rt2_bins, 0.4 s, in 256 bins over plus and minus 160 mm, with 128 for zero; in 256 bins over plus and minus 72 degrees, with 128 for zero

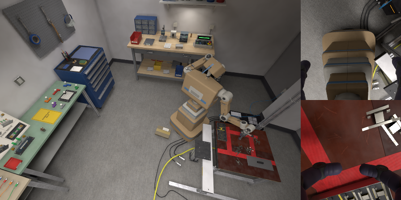R 46 -644 95, 1 2 -100, -97 -24 -1, 24, tips 0 -21 130, 0 20 131. L 283 -27 338, 0 0 -100, 0 -100 0, 126, tips 0 75 146, 0 -74 147. Base. Camera -1148 -536 1673, 36 51 -78, 79 -61 -4

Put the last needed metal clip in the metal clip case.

0 122 50 144 128 128 178 207 128 128 128 128 128 128 128 128 128 128 128 128 0 128 128 128 128 128 128 128 128 128
